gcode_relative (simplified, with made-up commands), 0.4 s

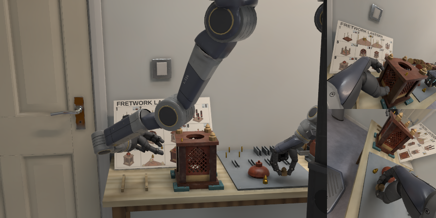R 255 -213 40, 0 0 -100, 78 62 0, 17, tips 15 29 124, 23 60 125, 6 63 125, -10 41 57, -21 41 52. L 502 165 144, -35 -80 -49, -84 51 -22, 51, tips 15 -14 125, 24 -80 126, 6 -80 126, -10 -40 66, -21 -39 59. Base. Camera -661 887 581, 82 -53 -21, -54 -84 -3

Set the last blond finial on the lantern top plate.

T1 G91 G1 X2.3 Y48.7 Z71.1 A-0.1 B-0.1 C-1.5 S2.5
T1 M100 (thumb) -0.2 -2.6 1.5
T1 M100 (index) 0.3 1.5 0.5
T1 M100 (middle) 0.3 1.8 1.0
T1 M100 (ring) -0.9 1.0 -1.0
T1 M100 (little) -0.4 1.0 -1.0
T2 G91 G1 X0.0 Y0.0 Z0.0 A0.0 B0.0 C0.0 S51.4
